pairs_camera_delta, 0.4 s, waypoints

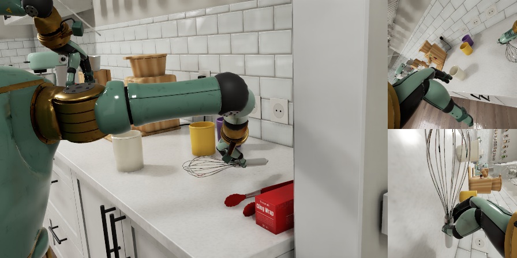R 118 89 1019, 52 67 53, -60 -15 79, 14, tips 13 25 104, 18 51 105, 4 51 105. L -252 -91 867, 7 97 23, -20 24 -95, 81, tips 13 10 103, 18 -89 104, 3 -89 105. Camera 385, -7 -97 -23

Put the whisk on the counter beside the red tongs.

R: position x=+61 y=+21 z=-15 rotation rx=+0.1 ry=+2.0 rz=+0.3 grip=-14 thumb thumb_x=+1 thumb_y=+16 thumb_z=-5 index index_x=-1 index_y=-10 index_z=-4 middle middle_x=+0 middle_y=-4 middle_z=-2 | L: position x=+0 y=+0 z=+0
